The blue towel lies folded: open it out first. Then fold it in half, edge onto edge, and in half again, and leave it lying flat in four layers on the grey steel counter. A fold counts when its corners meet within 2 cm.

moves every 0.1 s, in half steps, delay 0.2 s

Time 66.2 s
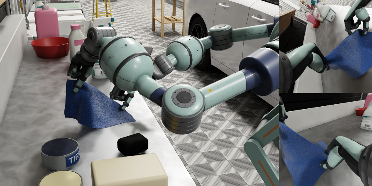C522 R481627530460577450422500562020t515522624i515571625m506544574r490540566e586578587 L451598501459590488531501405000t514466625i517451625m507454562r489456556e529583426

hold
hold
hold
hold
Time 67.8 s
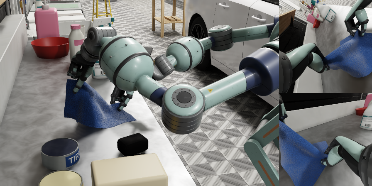C522 R481627529460577450422499562005t516533625i516561626m506544574r490540566e586578586 L451598501459590488531501405000t514466625i517451625m507454562r489456556e529583426

Rt499505500i501495500
Rt499506500i501494500
Rt499506500i501494500
Rt499507500i501493499
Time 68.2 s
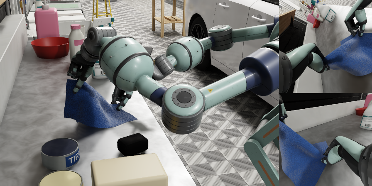C522 R481627529460577450422499562000t516537625i516556626m506544574r490540566e586578586 L451598501459590488531501405000t514466625i517451625m507454562r489456556e529583426

R502502498t499508499i501492498
R502502498i501494498
R504502498500500500500t501521492i504479492m500500498r500500498
Rt502534483i506467483m500500497r500500497
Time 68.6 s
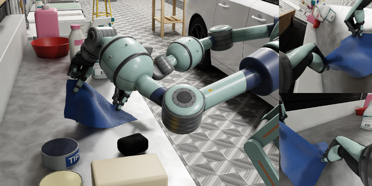C522 R481627529460577450422500562000t516538626i516554626m506544574r490540566e586578586 L451597501459590488531501405000t514466625i517451625m507454562r489456556e529583426

Rt504541477i508461477m500500497
Rm500500497r500500497
Rt504540478m500500497r500500497
Rm500500497
Rm500500497r500500497
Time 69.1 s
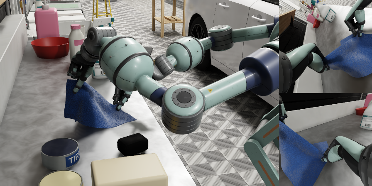C522 R481627529460577450422500562000t517539626i517552626m506544571r490540563e586578587 L451598501459590488531501405000t514466625i517451625m507454562r489456556e529583426

Rm500500497
Rm500500497r500501497
Rm500500497r500501497
Rm500500497
Rm500501498r500501498
Rm500501498
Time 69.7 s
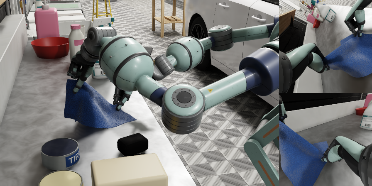C522 R481627529460577450422500562000t517539626i517552626m506544564r490541557e586578587 L451598501459590488531501405000t514466625i517451625m507454562r489456556e529583426

Rr500502499
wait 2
Rt503538480i507464479e501514488
Rt503536482i507466481e503528486
R502500498t503535482e507538484
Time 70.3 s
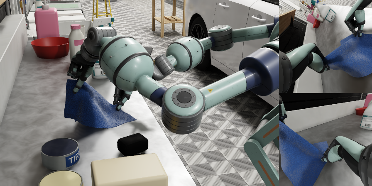C522 R481627529460577450422500562000t517539626i517552626m506545563r490543556e587579586 L451598501459590488531501405000t514466625i517451625m507454562r489456556e529583426

Rt502531486i506471486e507544482
Rt501528487i505474487e509544481
R506498498500502500500t502531485i506471485e505534482
R518486495502506498500t502534484i506469484e498502494 L504498496500498500500
